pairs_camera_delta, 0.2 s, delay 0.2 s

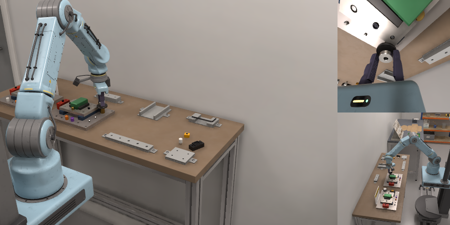R -286 -54 1668, 0 90 43, -35 -41 85, 34. Base. Camera 743, 0 -90 -43

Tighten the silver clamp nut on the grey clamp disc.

position x=-9 y=+4 z=-10 rotation rx=-0.2 ry=-44.2 rz=-21.3
